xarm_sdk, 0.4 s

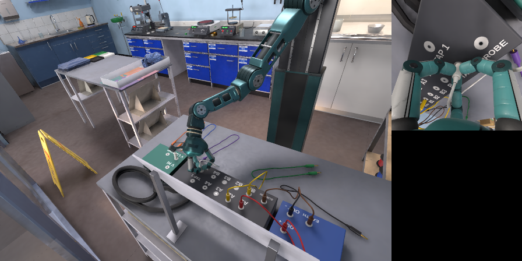R 637 -147 884, 10 20 -98, -99 -6 -11, 8, tips 0 -10 136, 12 7 137, -11 6 136. Base. Camera 1043 224 1503, -59 -54 -60, -60 79 -12
arm.set_servo_cartesian([637.4, -147.3, 883.6, -173.6, 11.0, -85.4])
arm.set_gripper_position(45)
arm.move_thumb(0.0, -10.5, 135.6)
arm.move_index(12.0, 6.9, 136.8)
arm.move_middle(-10.7, 6.2, 136.1)
base.move(0.0, 0.0, 0.0)

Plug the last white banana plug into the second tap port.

arm.set_servo_cartesian([638.2, -146.7, 887.6, -173.3, 11.1, -85.4])
arm.set_gripper_position(0)
arm.move_thumb(0.0, 1.8, 126.0)
arm.move_index(-6.9, -4.0, 120.2)
arm.move_middle(7.2, -4.2, 120.8)
